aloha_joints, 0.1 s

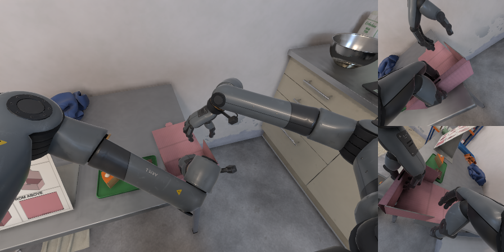R joints 47 59 -53 102 88 -61 -38, 565 -160 885, 2 -13 -99, 17 98 -12, 61, tips 17 8 124, 27 85 125, 6 87 125, -16 88 121. L joints 89 18 -112 111 45 -77 136, 431 -99 832, -5 -1 -100, -99 -15 5, 7, tips 17 -35 122, 24 -58 124, 6 -58 123, -14 -57 120. Torso joints 670. Base. Camera 128 -18 1425, 67 -14 -73, -21 -98 0
[1.560, 0.322, -1.950, 1.934, 0.783, -1.336, 2.376, 0.07, 0.017, -0.035, 0.122, 0.024, -0.058, 0.124, 0.006, -0.058, 0.123, -0.014, -0.057, 0.120, 0.816, 1.028, -0.925, 1.772, 1.536, -1.073, -0.667, 0.64, 0.017, 0.008, 0.124, 0.027, 0.085, 0.125, 0.006, 0.087, 0.125, -0.016, 0.088, 0.121, 0.670, 0.000, 0.000, 0.000]

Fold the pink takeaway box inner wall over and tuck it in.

[1.563, 0.372, -1.983, 1.981, 0.730, -1.287, 2.339, 0.00, 0.022, -0.066, 0.107, 0.022, -0.037, 0.115, 0.006, -0.049, 0.119, -0.014, -0.055, 0.119, 0.837, 1.031, -0.920, 1.786, 1.468, -1.055, -0.461, 0.60, 0.017, 0.009, 0.124, 0.027, 0.083, 0.125, 0.006, 0.083, 0.125, -0.016, 0.084, 0.121, 0.670, 0.000, 0.000, 0.001]
